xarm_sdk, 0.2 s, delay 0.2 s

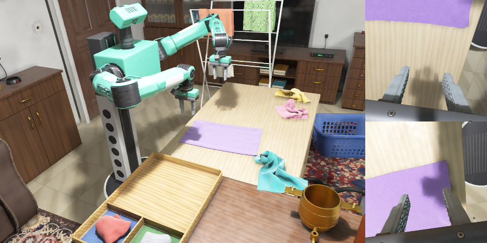R 457 -103 981, 0 0 -100, -100 0 0, 50. L 509 207 1051, 0 0 -100, -100 0 0, 50. Base. Camera 1065 -1219 1668, -43 75 -51, 88 46 -7
right.set_servo_cartesian([456.8, -103.3, 981.2, 180.0, 0.3, -90.1])
right.set_gripper_position(384)
left.set_servo_cartesian([508.5, 206.8, 1051.3, 179.8, -0.2, -90.0])
left.set_gripper_position(387)
base.move(0.0, 0.0, 0.0)

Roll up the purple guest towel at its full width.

right.set_servo_cartesian([443.2, -94.2, 952.3, 179.9, 0.2, -88.6])
right.set_gripper_position(352)
left.set_servo_cartesian([467.7, 163.8, 995.0, 180.0, -0.1, -88.5])
left.set_gripper_position(364)
base.move(0.1, 0.0, 0.0)
